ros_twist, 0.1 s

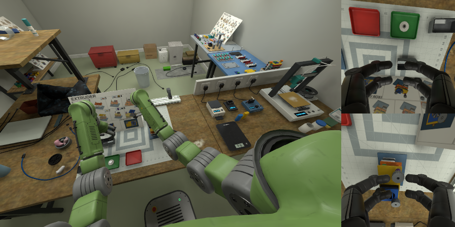R 585 -39 108, 1 -17 -99, 100 2 0, 28, tips 19 -22 130, 18 22 131, -18 22 131, -18 -22 130. L 538 250 137, 0 0 -100, 2 100 0, 22, tips 18 19 131, 18 -19 130, -18 -19 130, -18 18 130. Base. Camera 108 -21 776, 60 -19 -78, -29 -96 0

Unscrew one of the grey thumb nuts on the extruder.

right_twist: {linear: {x: -0.006, y: -0.001, z: -0.002}, angular: {x: 0.00, y: 0.00, z: -0.26}}
right_gripper: {position: 0.028}
right_thumb: {thumb_x: 0.000, thumb_y: 0.000, thumb_z: 0.000}
right_index: {index_x: 0.000, index_y: 0.000, index_z: 0.000}
right_middle: {middle_x: 0.000, middle_y: 0.000, middle_z: 0.000}
right_ring: {ring_x: 0.000, ring_y: 0.000, ring_z: 0.000}
left_twist: {linear: {x: 0.000, y: 0.000, z: 0.000}, angular: {x: 0.00, y: 0.00, z: 0.00}}
left_gripper: {position: 0.022}
left_thumb: {thumb_x: 0.000, thumb_y: 0.000, thumb_z: 0.000}
left_index: {index_x: 0.000, index_y: 0.000, index_z: 0.000}
left_middle: {middle_x: 0.000, middle_y: 0.000, middle_z: 0.000}
left_ring: {ring_x: 0.000, ring_y: 0.000, ring_z: 0.000}
cmd_vel: {linear: {x: 0.000, y: 0.000}, angular: {z: 0.00}}
